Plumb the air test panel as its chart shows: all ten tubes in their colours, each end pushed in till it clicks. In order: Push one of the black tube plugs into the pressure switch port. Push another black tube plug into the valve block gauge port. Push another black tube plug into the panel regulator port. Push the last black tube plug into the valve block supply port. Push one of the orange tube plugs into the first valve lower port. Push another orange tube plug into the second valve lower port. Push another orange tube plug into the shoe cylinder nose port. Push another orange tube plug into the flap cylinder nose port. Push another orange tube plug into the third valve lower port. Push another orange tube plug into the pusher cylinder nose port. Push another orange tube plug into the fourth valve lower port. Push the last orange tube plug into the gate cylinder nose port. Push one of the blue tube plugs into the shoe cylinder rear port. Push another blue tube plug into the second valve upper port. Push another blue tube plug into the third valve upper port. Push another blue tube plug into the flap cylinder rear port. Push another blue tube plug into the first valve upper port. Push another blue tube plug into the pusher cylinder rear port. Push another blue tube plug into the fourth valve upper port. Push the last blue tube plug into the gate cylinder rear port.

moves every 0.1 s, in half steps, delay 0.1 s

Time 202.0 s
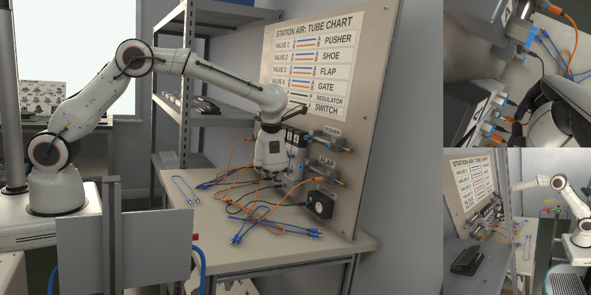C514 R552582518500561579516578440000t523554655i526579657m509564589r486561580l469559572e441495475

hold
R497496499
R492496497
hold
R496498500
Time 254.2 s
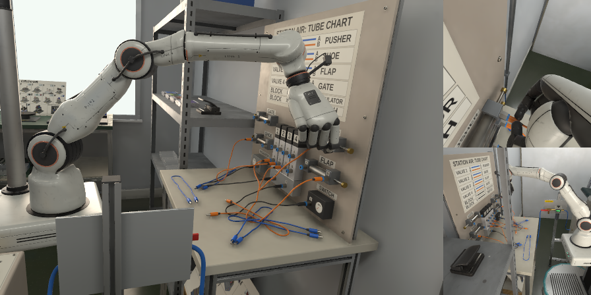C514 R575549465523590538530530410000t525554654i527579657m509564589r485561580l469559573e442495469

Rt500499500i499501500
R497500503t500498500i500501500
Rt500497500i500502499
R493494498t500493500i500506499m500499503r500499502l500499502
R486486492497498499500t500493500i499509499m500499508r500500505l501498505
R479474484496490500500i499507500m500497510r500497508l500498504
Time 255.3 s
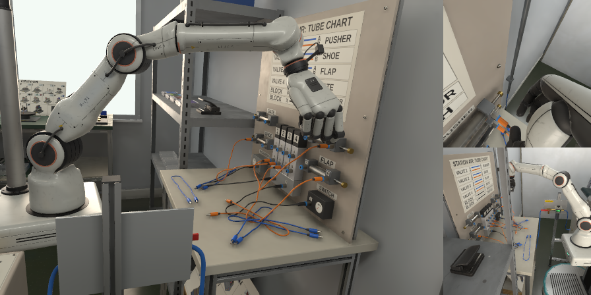C514 R571540460514592536551524418010t524545655i525590656m509561603r486556591l470556583e439493466

R511492479485448499500r500501502
R506504476485448501500m500500501
R498520473489448504500
R492534473491452505500
R484548470494452507500
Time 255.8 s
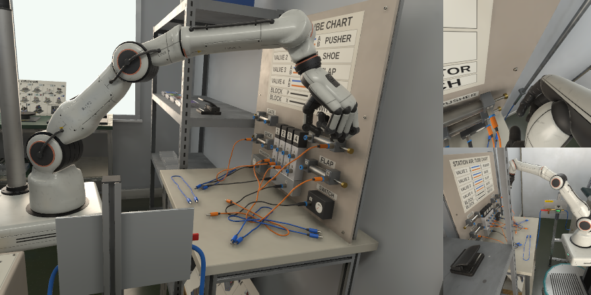C514 R573541453495597525585517450010t524545655i525590656m509562605r486557594l470556584e444498461

R473558469497452510500
R468562472501452508500
R461562472503452507500
R460552473501452504500
R460542474500452500500
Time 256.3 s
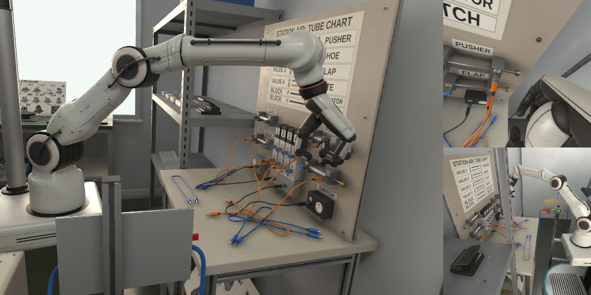C514 R564558444477596516597524498010t524545655i525590656m509562605r486557594l470556584e445500453

R464536478499450496500
R467540481498450494500
R468546484498452494500
R469554486500452494500
R470564490502450493500
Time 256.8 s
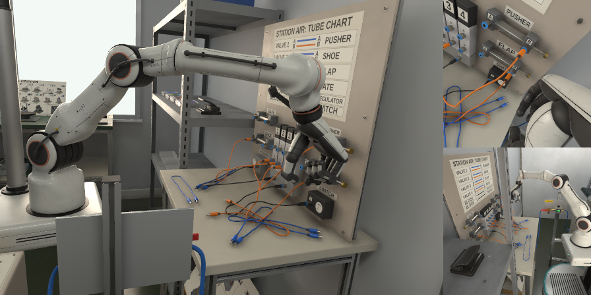C514 R555570437477597503588519542010t524545655i525590656m509562605r486557594l470556584e444500448

R469574492503450492500
R471578498506452489500
R477580507508454488500
R484586519508456486500
R491588533508460486500
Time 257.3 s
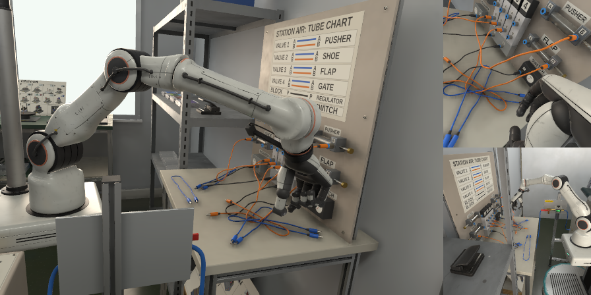C514 R549592437488599499561508579010t524545655i525590656m509562605r486557594l470556584e447504444

R499570543506472489500
R506546543506484493500
R507524536503492497500
R507512525
R503502514
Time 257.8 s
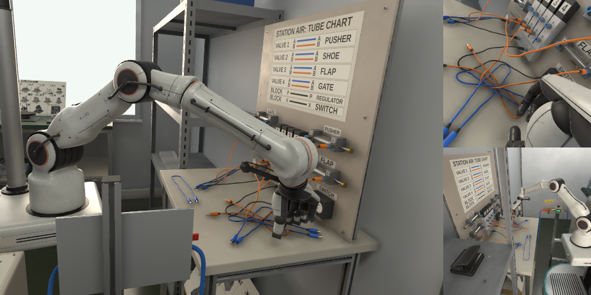C514 R550607447495600502544501590010t524545655i525590656m509562605r486557594l470556584e451509445

hold
hold
hold
R498498501t500503499i500498500
R499500503t500504499i501495500
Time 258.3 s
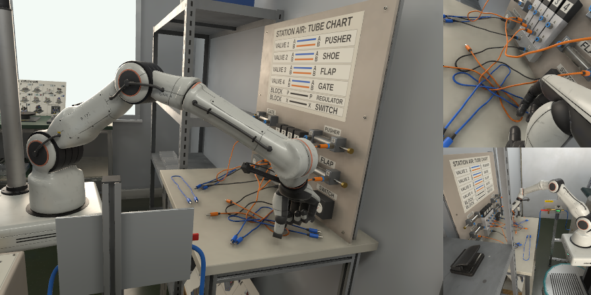C514 R551608448495600502545501589009t524545655i525589656m509562605r486557594l470556584e451509446

R500502504t500500499i500499500
R500502506t500503498i500496498m500500499r500500499l500500499
R500502506t500500501i500498500m500501500r500499500l500500501
R500504504t500501500i500497499r500500499l500499500
R500504504501500497500t501507498i502492497m500500497r500501497l501500497
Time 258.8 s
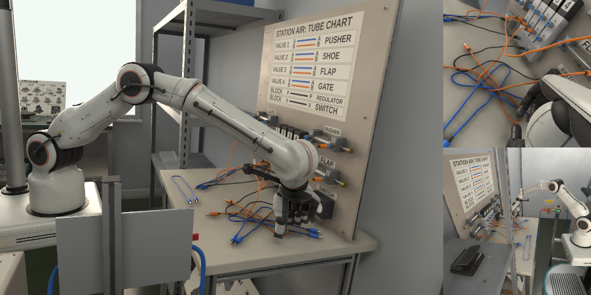C514 R552609449495600502545501589004t524548654i525585656m509562605r486557593l470555585e452510446

R500502506t500501500i500499500m500500501r500501500l501500500
R500502506t500504499i500496499m500500498r500500499l500501499
R500504506t499497502i499504502m500500502r500500502l500500502
R498504505
R497504503r500500502
